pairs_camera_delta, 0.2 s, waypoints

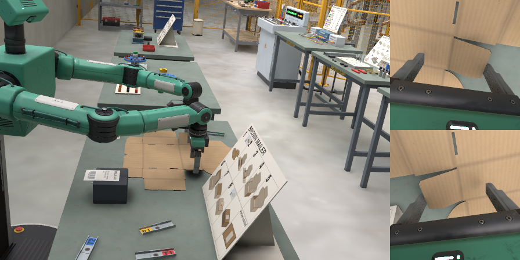R -2 127 1657, -9 91 41, -10 -42 90, 110. L -31 26 1901, -8 95 31, -12 -32 94, 110. Base. Camera 760, 8 -93 -36

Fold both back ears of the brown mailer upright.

R: position x=+0 y=-25 z=+7 rotation rx=+1.4 ry=+0.1 rz=+0.1 | L: position x=+2 y=-12 z=-21 rotation rx=-1.1 ry=+0.5 rz=-0.1 | base forward=+0 left=+0 turn_left=+0.0
